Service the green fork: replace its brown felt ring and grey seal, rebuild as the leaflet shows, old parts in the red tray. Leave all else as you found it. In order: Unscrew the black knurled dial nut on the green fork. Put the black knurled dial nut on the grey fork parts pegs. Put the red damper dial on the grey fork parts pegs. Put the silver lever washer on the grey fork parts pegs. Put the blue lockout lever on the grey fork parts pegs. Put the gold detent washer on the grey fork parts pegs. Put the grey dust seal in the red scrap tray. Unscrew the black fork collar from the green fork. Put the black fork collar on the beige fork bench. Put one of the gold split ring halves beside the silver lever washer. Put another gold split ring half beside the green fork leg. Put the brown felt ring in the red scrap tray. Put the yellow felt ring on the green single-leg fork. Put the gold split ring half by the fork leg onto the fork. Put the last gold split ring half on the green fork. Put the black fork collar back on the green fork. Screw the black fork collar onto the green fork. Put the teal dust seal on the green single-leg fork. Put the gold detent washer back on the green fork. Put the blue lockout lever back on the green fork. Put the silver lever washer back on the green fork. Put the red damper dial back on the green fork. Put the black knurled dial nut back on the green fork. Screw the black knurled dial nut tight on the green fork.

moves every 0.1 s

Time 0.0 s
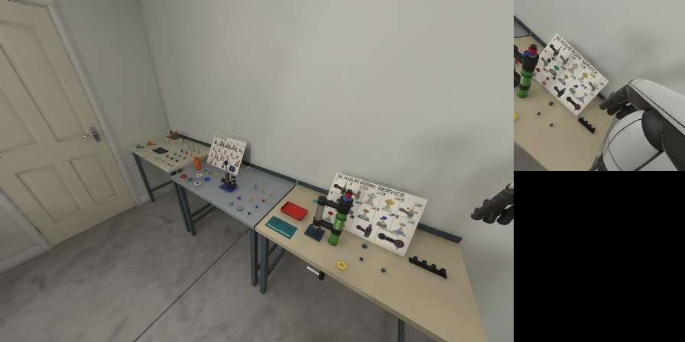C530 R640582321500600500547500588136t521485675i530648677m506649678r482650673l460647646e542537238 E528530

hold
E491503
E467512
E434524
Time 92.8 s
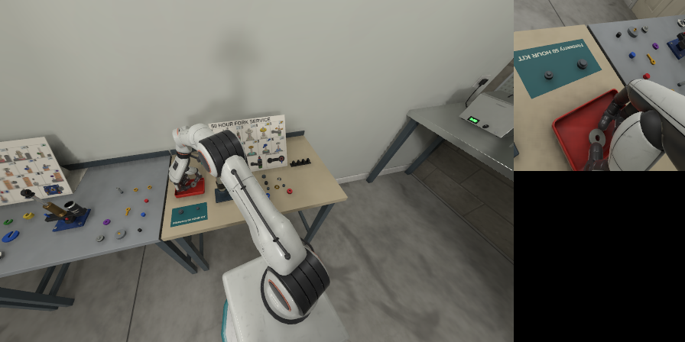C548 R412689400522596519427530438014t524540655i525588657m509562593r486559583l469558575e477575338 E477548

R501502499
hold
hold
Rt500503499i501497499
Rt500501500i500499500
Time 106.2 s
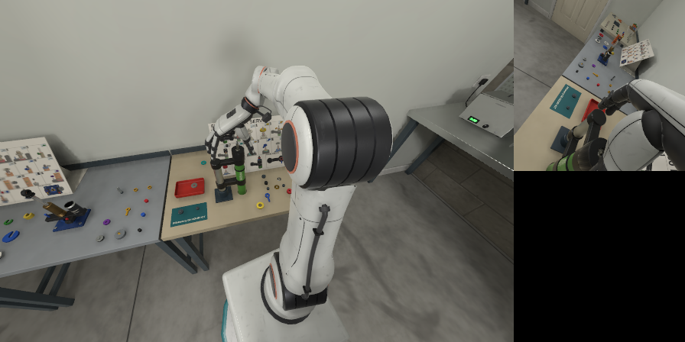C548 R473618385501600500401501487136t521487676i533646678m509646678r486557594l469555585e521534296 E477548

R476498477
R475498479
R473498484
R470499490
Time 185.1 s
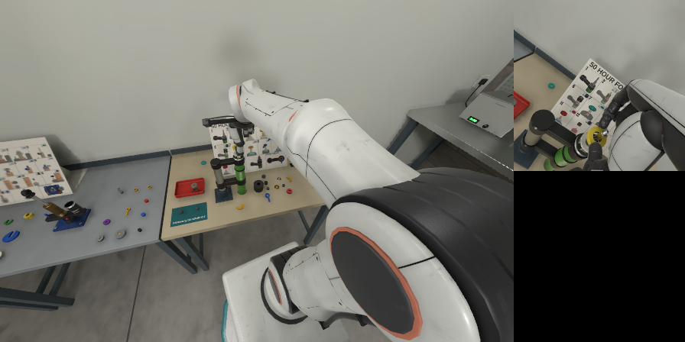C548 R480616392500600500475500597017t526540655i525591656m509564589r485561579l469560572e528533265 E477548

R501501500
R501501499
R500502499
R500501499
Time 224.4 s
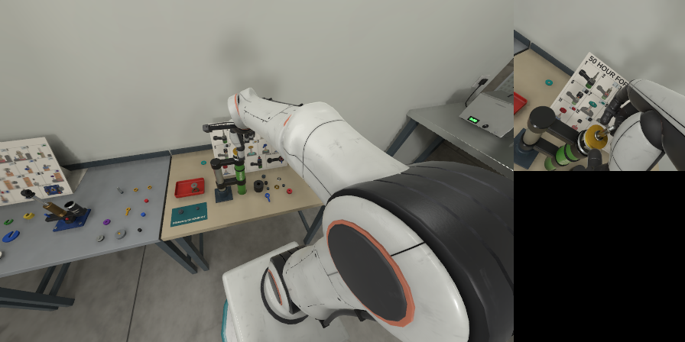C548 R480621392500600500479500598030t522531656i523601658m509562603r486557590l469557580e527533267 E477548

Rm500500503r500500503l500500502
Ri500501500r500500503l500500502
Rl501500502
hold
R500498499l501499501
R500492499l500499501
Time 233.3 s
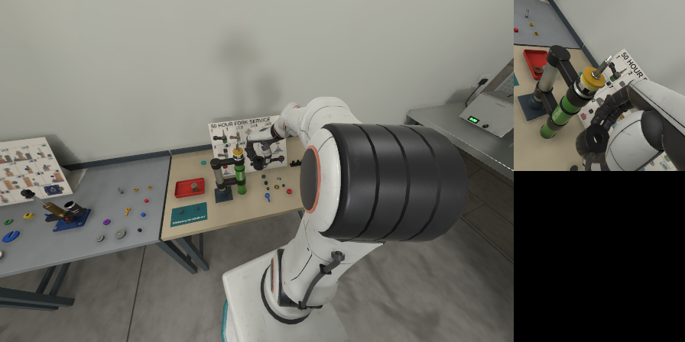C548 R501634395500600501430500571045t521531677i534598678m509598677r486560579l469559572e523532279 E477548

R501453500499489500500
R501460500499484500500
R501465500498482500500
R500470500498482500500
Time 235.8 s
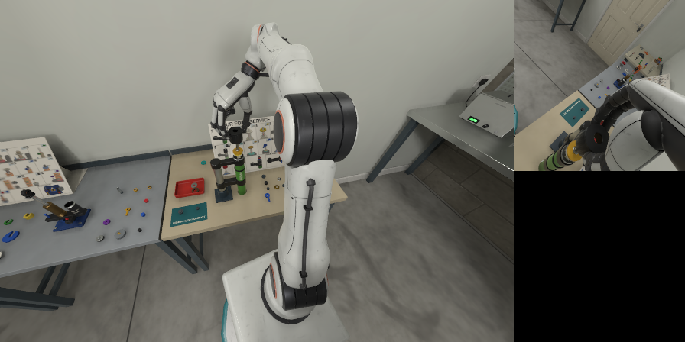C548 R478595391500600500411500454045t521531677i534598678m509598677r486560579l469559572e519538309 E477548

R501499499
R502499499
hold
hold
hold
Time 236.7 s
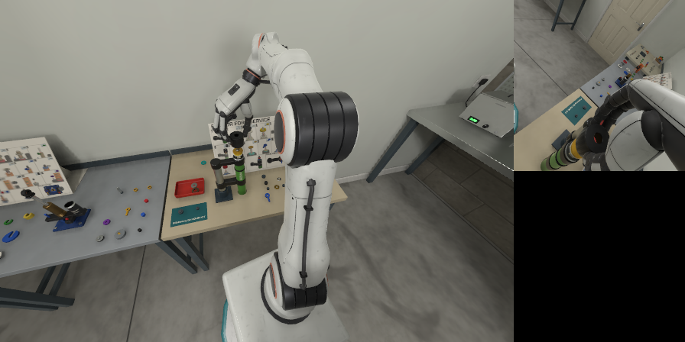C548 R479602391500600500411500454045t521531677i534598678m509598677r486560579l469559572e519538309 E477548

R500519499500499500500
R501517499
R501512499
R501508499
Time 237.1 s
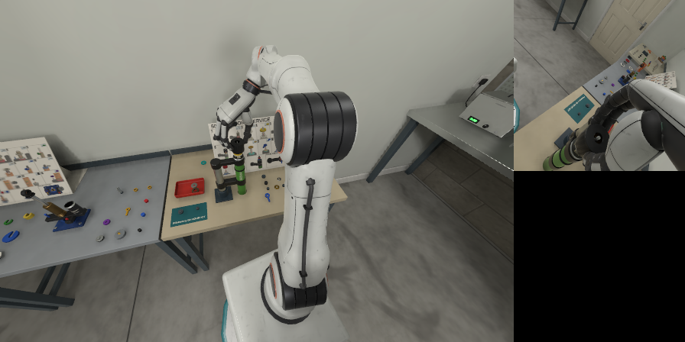C548 R479609391500600500412500453045t521531677i534598678m509598677r486560579l469559572e519538309 E477548

R501505499
R501504499
R500503499
hold
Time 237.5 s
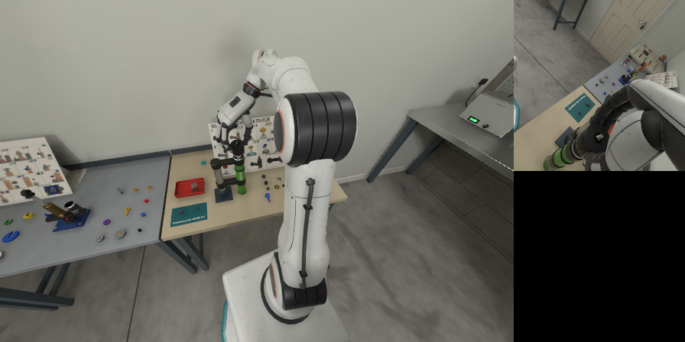C548 R479611391500600500412500453045t521531677i534597678m509598677r486560579l469559572e519538310 E477548

hold
hold
R501504499
R501511499
R501513499
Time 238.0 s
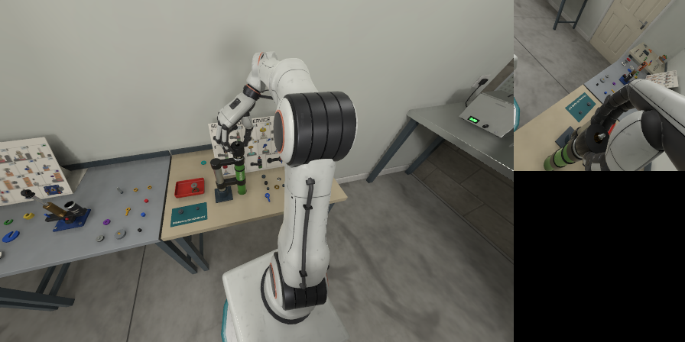C548 R479613391500600500412500453045t521531677i534598678m509598677r486560579l469559572e519538310 E477548

R501510499
R501507499t502519496i499489497m500493498r499501500
R500505499
R500503499
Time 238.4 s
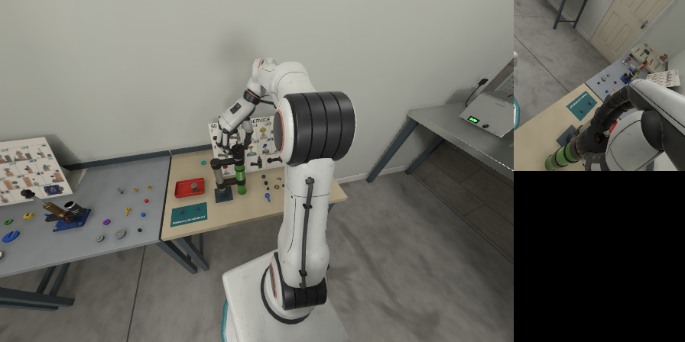C548 R479617391500600500412500453045t521531677i534597678m509598677r486561579l469559572e519538310 E477548

hold
hold
hold
R500503500
R500503499
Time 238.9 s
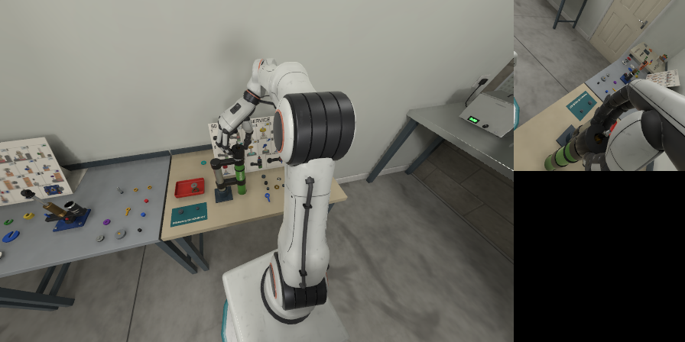C548 R479617392500600500412500453045t521530677i534596678m509597677r485561579l469559572e519538310 E477548

hold
R500503498
R501503498
R502503499
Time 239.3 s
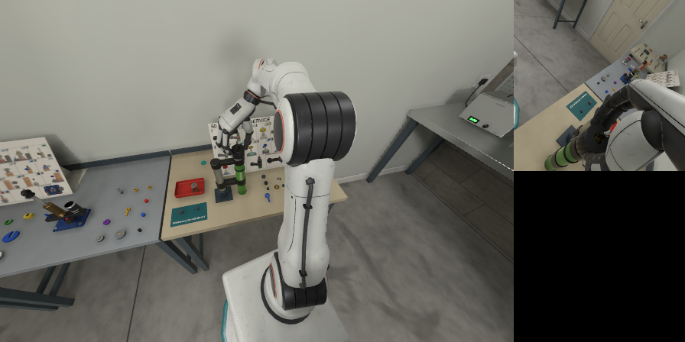C548 R479617391500600500412500453045t521530677i534596677m509597677r485561579l469559572e519538310 E477548

hold
R501503500
R500503500
hold
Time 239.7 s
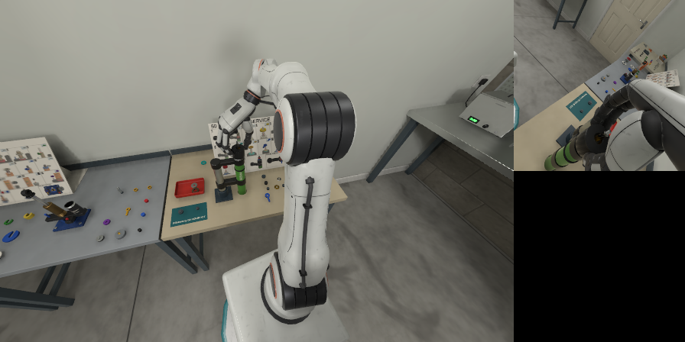C548 R479617392500600500412500453045t521530677i534596677m509597677r485561579l469559572e519538310 E477548

Rt504520496i498490498
R501503499
hold
hold
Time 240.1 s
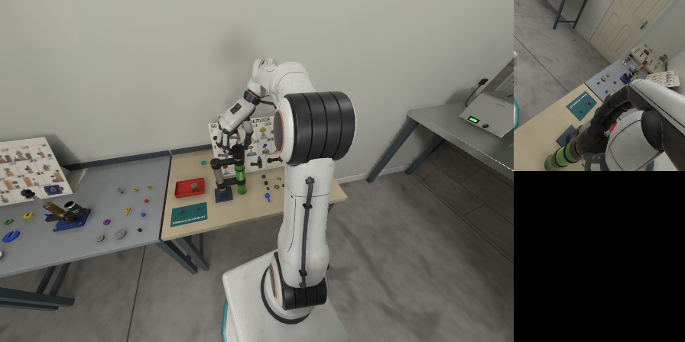C548 R479617391500600500412500453045t522530677i534597678m509597677r485561579l469559572e519538310 E477548

R500503499
hold
R500502499
R501501498
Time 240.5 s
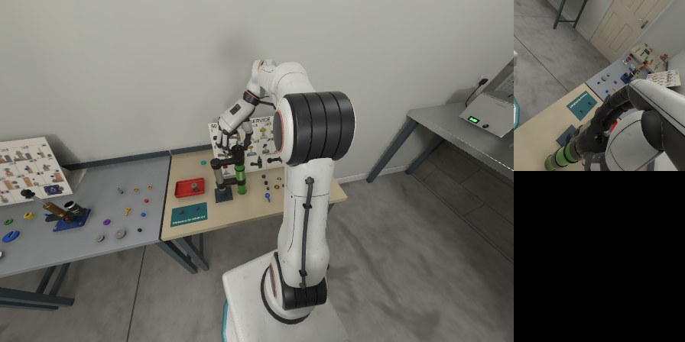C548 R479617391500600500412500453045t522531677i534597678m509598677r485561579l469559572e519538310 E477548

R502501498
R503501499
Rt502519496
R502501500
R501502500
R500501499
R501501499
hold
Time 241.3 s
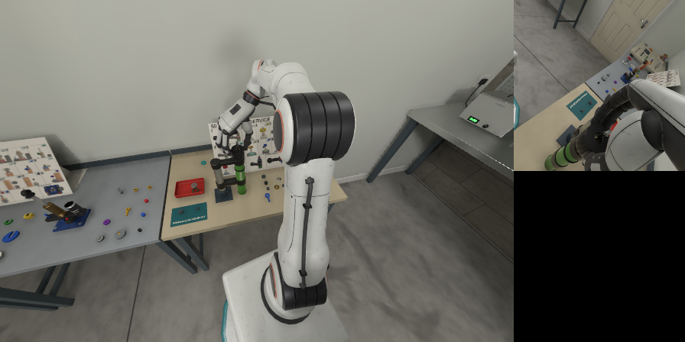C548 R479617391500600500412500453045t522531676i534598678m509598677r485561579l469559572e519538310 E477548

R502501499
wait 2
R501502499500510500500
R501502499500519500500t501518496
R501501499501522500500
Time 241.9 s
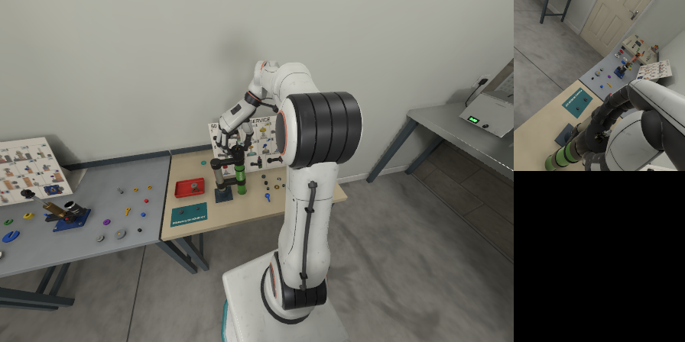C548 R479618391500600499406500466045t521531676i534597678m509598677r485561579l469559572e520537307 E477548

R501501499501522500500
R501501499501522500500
R501502499501520500500
R501502499501513500500
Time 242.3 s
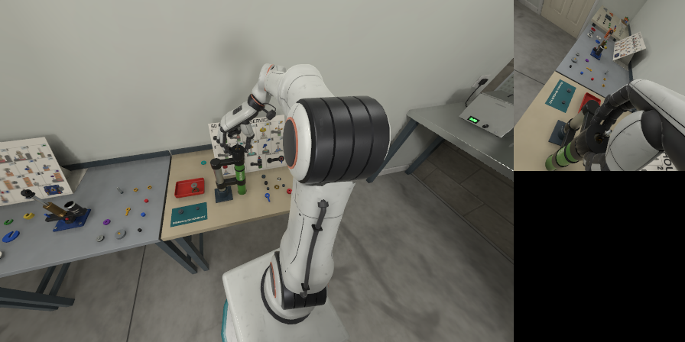C548 R479618392500600499400500498045t521531676i534597678m509598677r485561579l469559572e521534297 E477548

hold
hold
R500499500500500500500
hold
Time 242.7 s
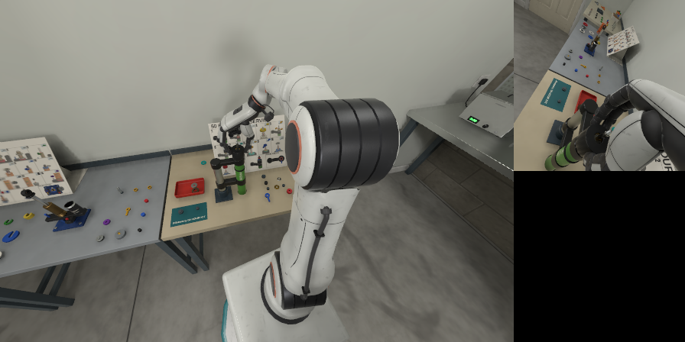C548 R479617392500600500400500502045t520531676i534597678m509598677r485561579l469559572e522534295 E477548

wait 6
Rt503518497
Rt501509499i499495499m500497499
Rt499500500i500501500m500501500
Rt500499500
Rt500499500i500502500m500502500
Rt500498500i500502500m500502500
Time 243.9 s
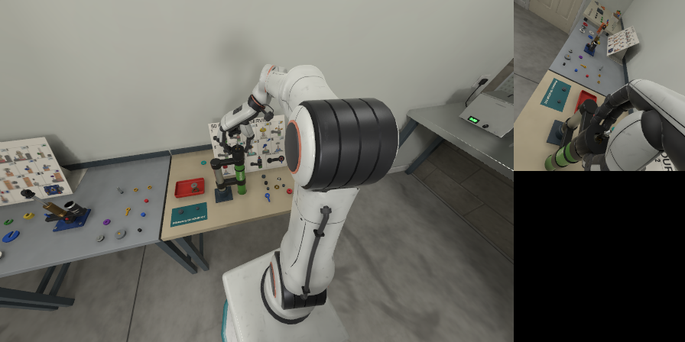C548 R479617392500600500400500502050t521528677i534599678m509600678r485561579l469559572e522534295 E477548

Rt500497500i500503500m500503500
Rt500492500i500510500m500509500r500499502l500499502
Rt500488500i500515500m500514500r500497509l501497508
Rt500485500i500517500m500517500r500498506l501498505
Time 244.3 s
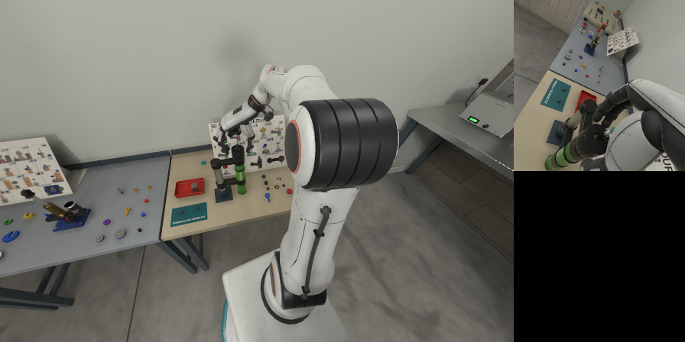C548 R479618392500600500400500502074t521518677i534613678m509613678r486558586l469557577e522534295 E477548

Rt501484500i500517500m500517500l502497505
Rt501483500i500517500m500517500r500498505l501498504
Rt500483500i500517500m500517500
Rt500483499i499512500m500517500r500499504l500500503
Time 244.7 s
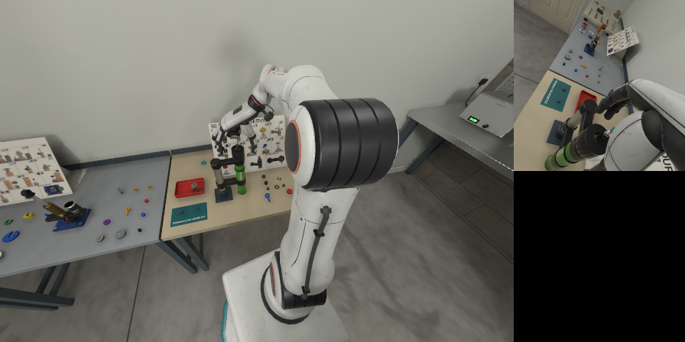C548 R479618392500600500400500502120t521495677i534636678m509636678r486556591l470554582e522534295 E477548

Rt500488499i499512500m500513500r500500503
Rt500495499r500501502l501501502
Rt500499500i500504500
hold
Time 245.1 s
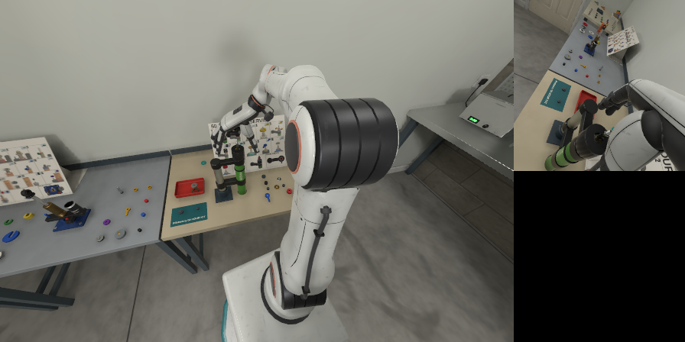C548 R479618392500600500400500502136t521487676i533646678m509646678r486557593l470555584e522534295 E477548

hold
R496499503
R490500508
R483500514
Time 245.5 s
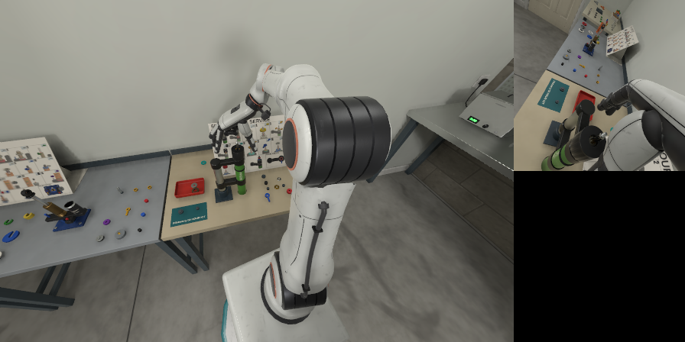C548 R476618394500600499400500502136t521487676i533644679m509646678r486557593l470555584e521534297 E477548

R479498518
R476496518
R474497516
R475498511
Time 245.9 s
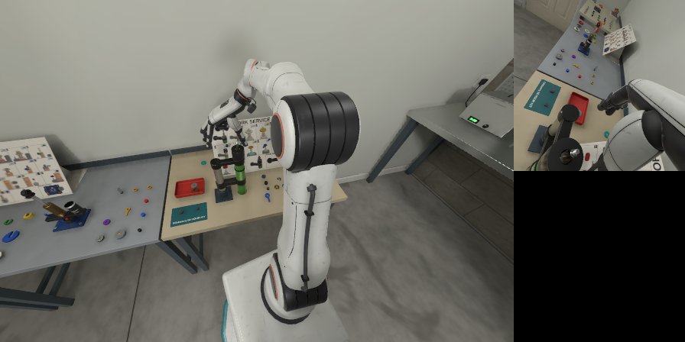C548 R465617402501600499400501502136t521487676i533644679m509646678r486557593l470555584e518537306 E477548

R477499505
R484499496
R493499487
R505498484
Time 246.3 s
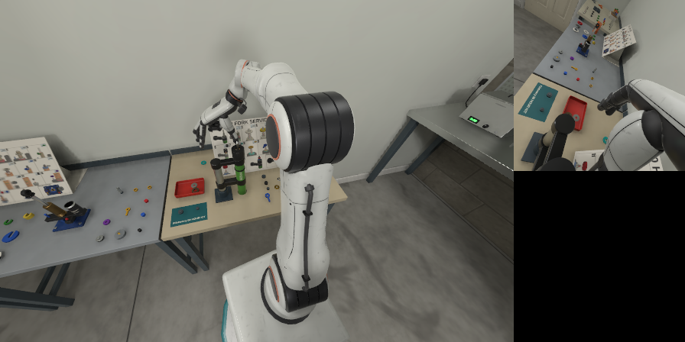C548 R459617400501600500400501502136t517487676i533644679m509646678r486557593l470555584e517537306 E477548

R515499486
R518499484t507498500
R514499478t512498500
R505500474t514501502
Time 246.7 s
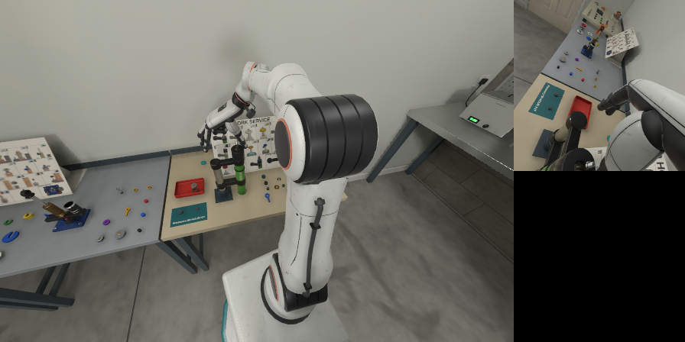C548 R465617393500600501400500500136t515479673i533644679m509646678r486557593l470555584e519535299 E477548

R495500473t515506503
R486500477t511511504
R480500484t505514505
R478500495t499513504
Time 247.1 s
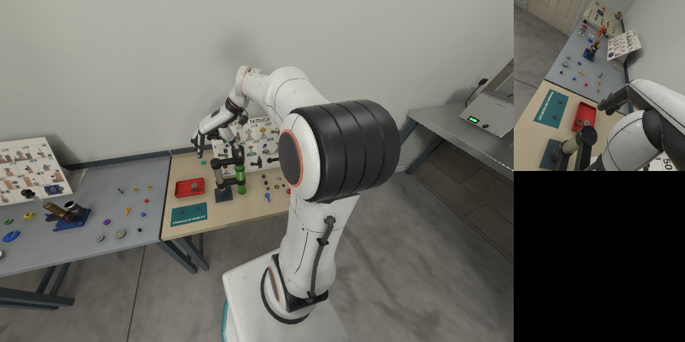C548 R459617385501600500400501502136t530487676i533644679m509646678r486557593l470555584e520533292 E477548

R478500504t496510503
R483500512t494505501
R488500519t493501500
R497499523t490498499
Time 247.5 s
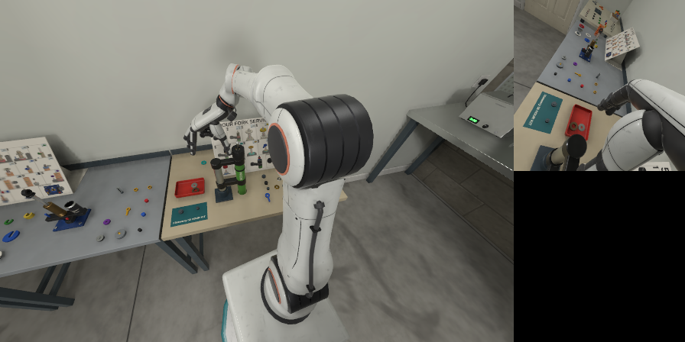C548 R452617391501600499400501503128t528496678i533644679m509646678r486557593l470555584e517535298 E477548

R506500524501499501500t490495498
R515500520t491492497
R522501514t493488496
R525501504t498485496
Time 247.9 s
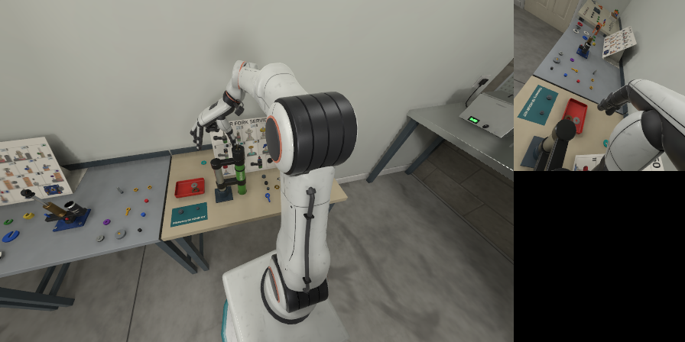C548 R458617399500600500400500501130t515493676i533644679m509646678r486557593l470555584e516536304 E477548

R524500494t503487496
R521499486t506489497
R514499479t510494499
R505499475t511501501
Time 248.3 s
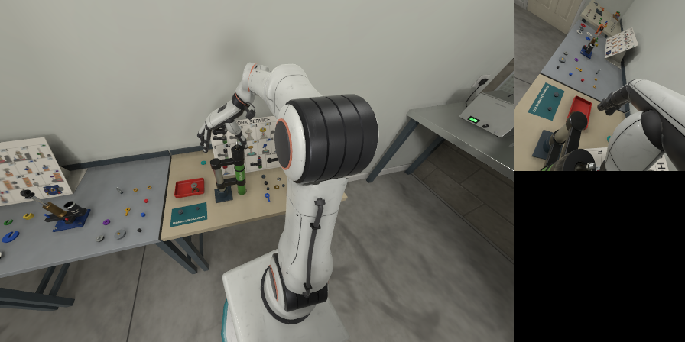C548 R465617393500600501400500501136t514479672i533644679m509646678r486557593l470555584e519535299 E477548

R496499474t512507503
R487499477t511512504
R479500483t506514504
R477500494t500513504
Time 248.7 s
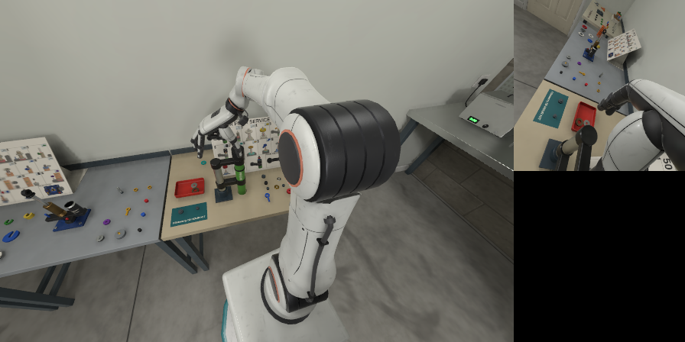C548 R459617385501600500400501502136t530486675i533644679m509646678r486557593l470555584e520533292 E477548

R478500504t495508502
R482500512t493504501
R488499519t491502500
R495499518t489500500
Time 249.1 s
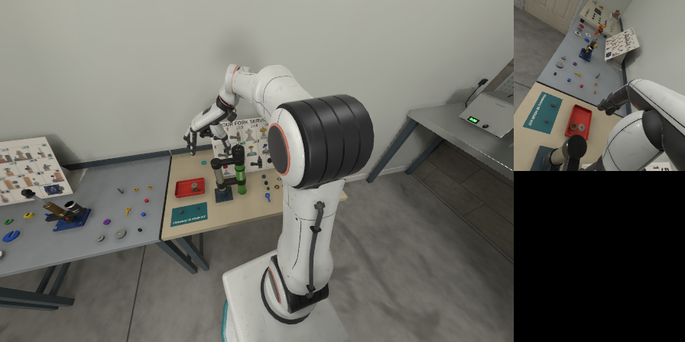C548 R452617391501600499400501503129t527495677i533644679m509646678r486557593l470555584e517534298 E477548

Rt489498499
Rt493498499
hold
hold
